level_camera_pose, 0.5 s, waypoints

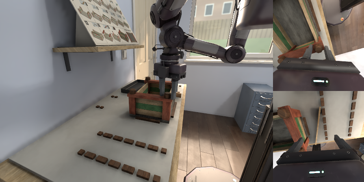R 186 170 781, 0 100 0, 45 0 89, 110. L 118 187 466, 1 100 1, 68 0 -73, 41. Camera 323, -1 34 94, 100 3 0
R547542445500600500545500589110 L530547366501600501568500427041

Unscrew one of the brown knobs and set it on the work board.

L529547366501600501514500401041
